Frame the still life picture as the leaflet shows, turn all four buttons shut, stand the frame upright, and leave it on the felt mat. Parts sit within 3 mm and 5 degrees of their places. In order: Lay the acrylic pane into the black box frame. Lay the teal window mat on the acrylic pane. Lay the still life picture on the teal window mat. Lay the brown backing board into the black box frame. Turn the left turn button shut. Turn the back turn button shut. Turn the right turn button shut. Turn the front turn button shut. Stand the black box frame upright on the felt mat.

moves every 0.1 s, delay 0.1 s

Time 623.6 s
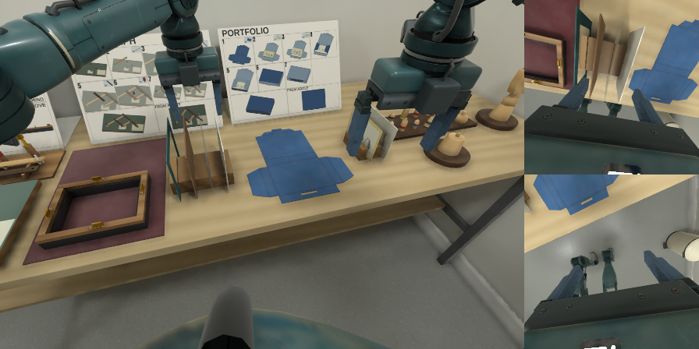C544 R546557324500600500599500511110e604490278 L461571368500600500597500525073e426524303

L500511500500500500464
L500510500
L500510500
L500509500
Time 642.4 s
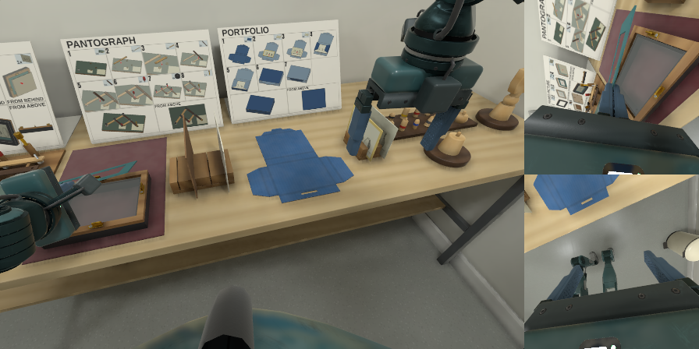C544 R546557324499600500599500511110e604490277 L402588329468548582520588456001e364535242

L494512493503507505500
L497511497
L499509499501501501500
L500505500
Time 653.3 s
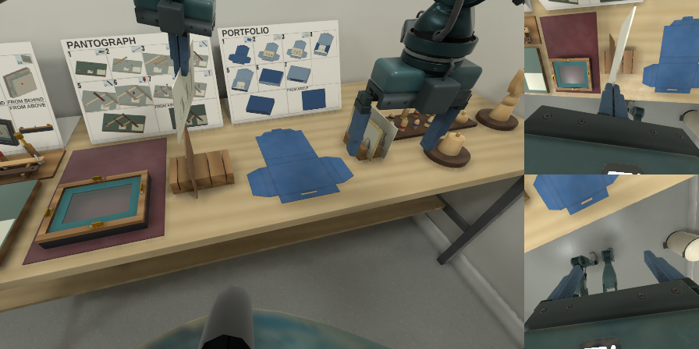C544 R546557324500600500599500511110e604490277 L457542363479597514598521499001e426505297

L475475486506514512500
L474492486506514512500
L472512485506514512500
L472525484506515511500
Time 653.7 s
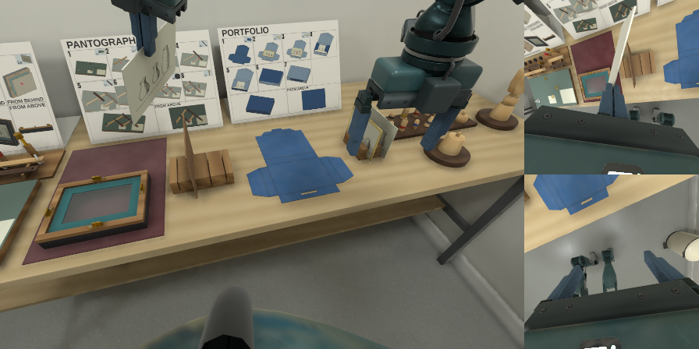C544 R546557324499600500599500511110e604490277 L446534357467590529590539481001e414497290

L472532484506515511500e460508482
L472532484506514512500e464508481
L473532483506514512500e467511481
L473533483506514511500e467515480
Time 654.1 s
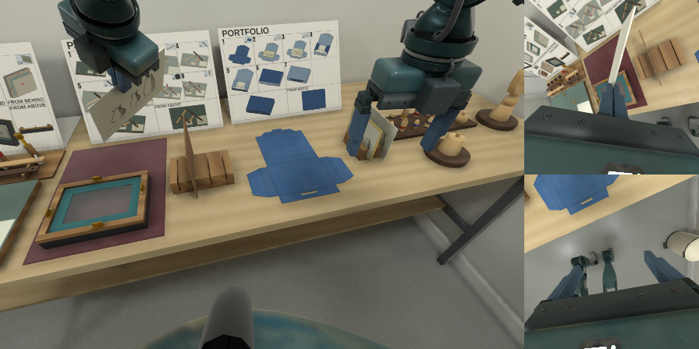C544 R546557324499600500599500511110e604490278 L434547350461580545576556467001e397501282

L472532484506514511500e469516479
L472533484506514512500
L473532483505514512500
L473532483505514512500
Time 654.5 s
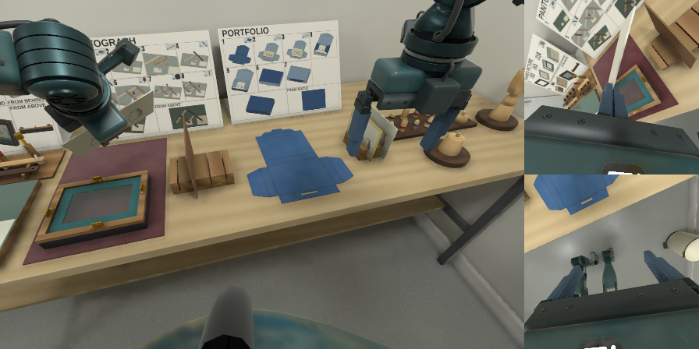C544 R546557324499600500599500511110e604490278 L423562342459569560558570458001e384507273

L473532483506514512500
L474532484506515511500
L475532484506515511500e471540459
L474532483507514511500e474548452
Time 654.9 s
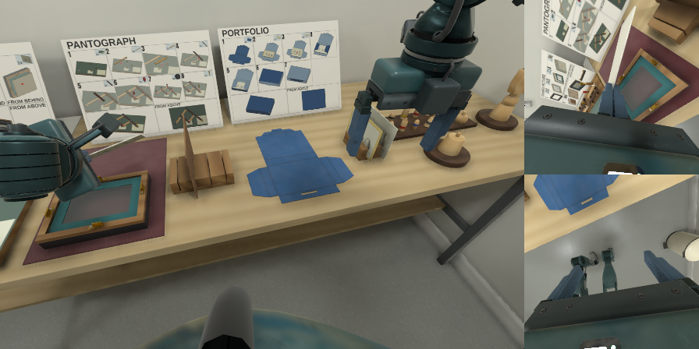C544 R546557324499600500599501511110e604490278 L412575335464557574535582454001e372518261

Re500501500 L474531483507513512500e480543448
L476529485506513511500e487529452
L482525488505511509500
L487522491504508506500
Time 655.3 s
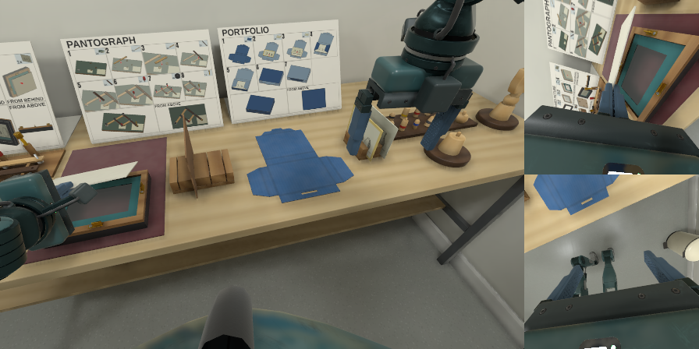C544 R546556324499600500599500511110e604490278 L402588328471545585513589457001e363534240

L493517495502504503500
L498511499
L500505500
L500502500
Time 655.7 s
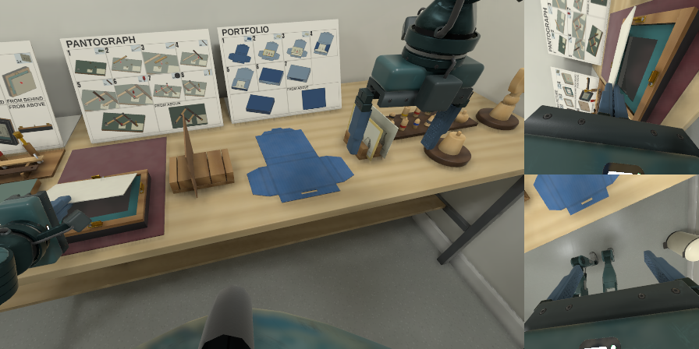C544 R546556324500600500599500511110e604490277 L399594326474542587507591459001e363537235

hold
hold
hold
L499504504
L499508507501500501500
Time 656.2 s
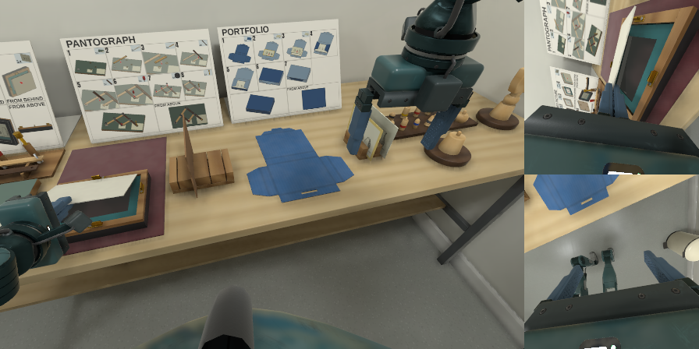C544 R546556324500600500599500511110e604490277 L399594326474542587507591459001e363537235

L499509506e502505507
L499507503
L501504501
L502501502
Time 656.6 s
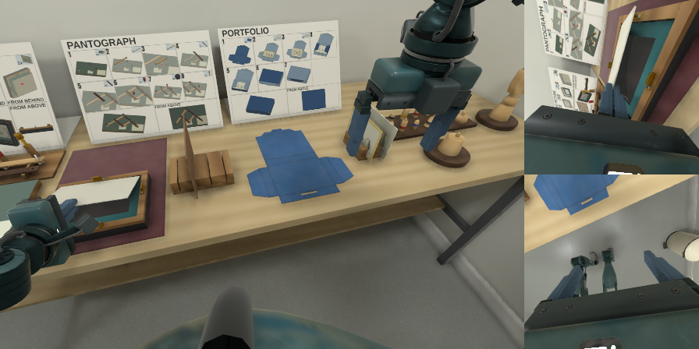C544 R546557324500600500599500511110e604490278 L399599328474541588507591459001e363540238

L501501501500500499500
L499502501500500497500
L499503500501500497500
L499503500501500498500
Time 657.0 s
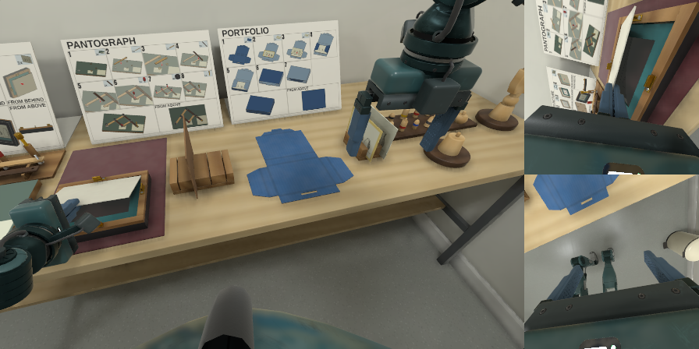C544 R546557324500600500599500511110e604490278 L399599329475541588509591460001e363540239

L499502501
L499501502
L499501501
L499501501
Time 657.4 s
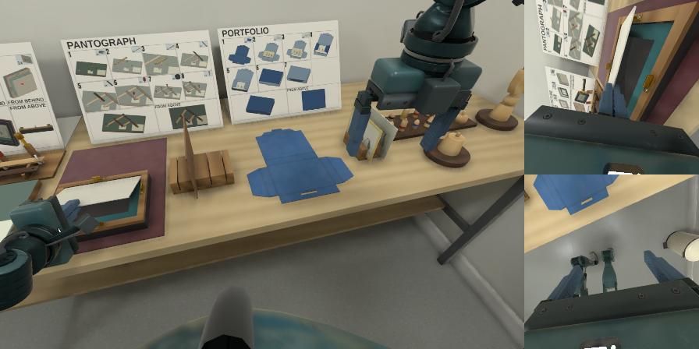C544 R546557324500600500599500511110e604490278 L399600329476541588510591460001e363540239

hold
hold
L499500501500500500527
hold
hold
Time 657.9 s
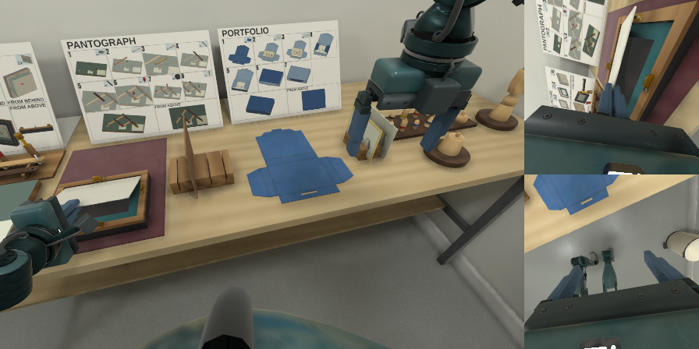C544 R546557324500600500599500511110e604490278 L399600329476541588510591460007e363540239

hold
hold
hold
L500502500497500499500
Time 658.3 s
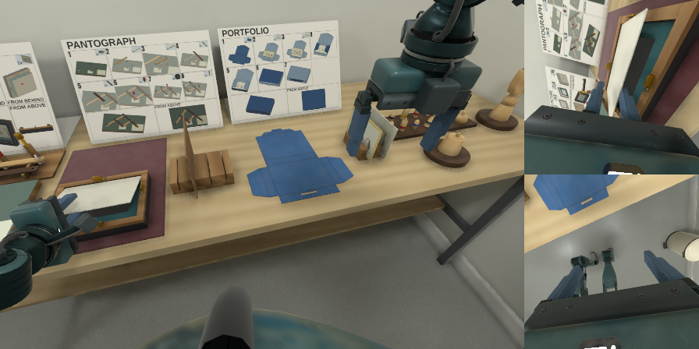C544 R546557324500600500599500511110e604490278 L398600329476541588510591460028e363540239

L500504500492500498500
L500506500488500497500
L500508500485500496500
L500509499483500495500
